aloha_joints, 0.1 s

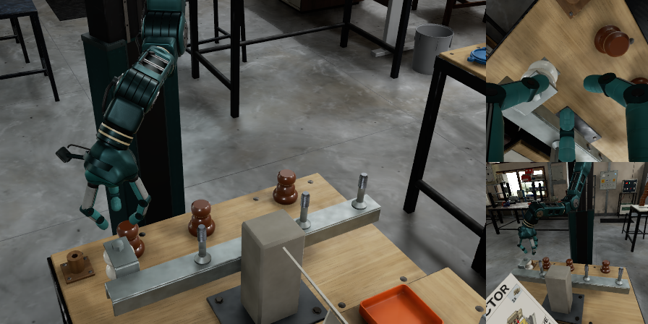R joints 52 24 74 -26 -66 -137, 348 -414 188, 1 -1 -100, 2 100 -1, 45, tips 0 -32 152, 26 15 152, -26 15 152. Torso joints 823. Base. Camera 1074 -874 878, -55 62 -56, 74 67 1
[0.906, 0.414, 1.288, -0.459, -1.159, -2.384, 0.31, 0.000, -0.032, 0.152, 0.026, 0.015, 0.152, -0.026, 0.015, 0.152, 0.823, 0.000, 0.000, 0.000]

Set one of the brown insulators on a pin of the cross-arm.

[0.908, 0.283, 1.425, -0.532, -1.252, -2.238, 0.49, 0.000, -0.045, 0.153, 0.039, 0.023, 0.153, -0.039, 0.023, 0.153, 0.823, 0.000, 0.000, 0.000]
